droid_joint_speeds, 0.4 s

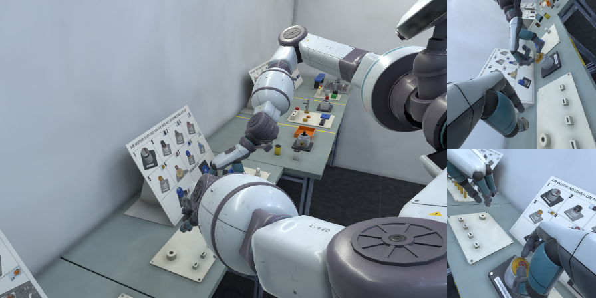R joints -51 121 44 134 24 -46 100, 573 -165 77, 5 18 -98, 98 16 8, 13, tips 24 34 133, 26 78 136, 9 55 79. L joints 117 51 -115 118 57 -18 -2, 664 47 116, 46 -12 -88, -9 98 -18, 4, tips 22 -40 153, 24 -76 155, 8 -54 93. Torso joints 488. Camera 529 755 684, 5 -90 -44, -100 -6 2

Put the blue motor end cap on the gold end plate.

[0.04, -0.01, -0.01, 0.01, 0.04, 0.00, -0.02, 0.88, 0.000, 0.009, -0.002, 0.000, 0.000, 0.000, 0.000, 0.000, 0.024, 0.00, 0.00, 0.00, 0.00, 0.00, 0.00, 0.00, 0.96, 0.000, 0.000, 0.000, 0.000, 0.000, 0.000, 0.000, 0.000, 0.000, 0.000]
